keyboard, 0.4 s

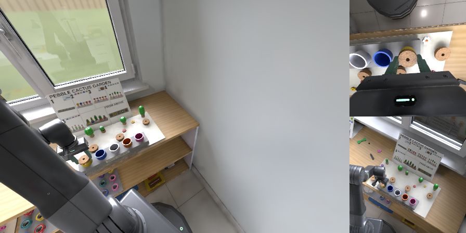R -469 618 341, 0 100 0, -85 0 -53, 49. Base. Camera 702, 0 69 73, 100 0 0

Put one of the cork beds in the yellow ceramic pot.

> z10
